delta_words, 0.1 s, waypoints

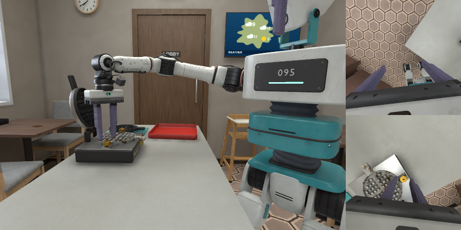R -244 183 689, 0 100 0, -65 0 -76, 44. L 222 -97 282, 0 100 0, -67 0 74, 128. Base. Camera 290, 0 15 99, 100 -1 0

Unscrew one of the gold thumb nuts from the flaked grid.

R right 0 cw 43 L right 1 B500500500
